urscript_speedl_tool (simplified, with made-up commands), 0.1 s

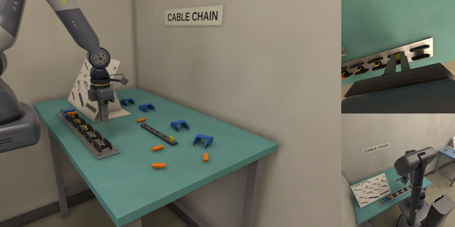R -244 324 857, 0 100 0, 59 0 -81, 15. Base. Camera 414, 0 33 94, 100 -1 0

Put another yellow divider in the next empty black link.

speedl(in_tool([-0.099, -0.043, 0.064, 0.00, 0.00, 0.00]), a=5)
rq_move(255)
set_base([0.000, 0.000, 0.00])
